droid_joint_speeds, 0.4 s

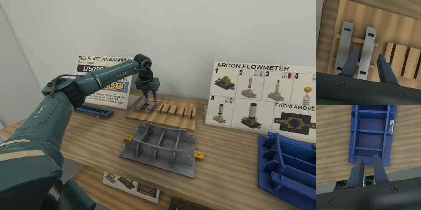R joints 107 48 -75 111 -85 97 49, 453 -172 175, 35 10 -93, 27 -96 0, 20. L joints 98 56 -86 73 -100 82 32, 600 427 79, 36 9 -93, 27 -96 1, 38. Torso joints 261. Base. Head 34 28. Camera 105 51 366, 73 49 -48, 56 -83 0

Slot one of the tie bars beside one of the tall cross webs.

[0.00, 0.00, 0.00, 0.00, 0.00, 0.00, 0.00, 0.82, -0.05, 0.01, -0.01, 0.02, -0.01, -0.06, 0.01, 0.66, 0.000, 0.000, 0.000, 0.000, 0.00, 0.00]
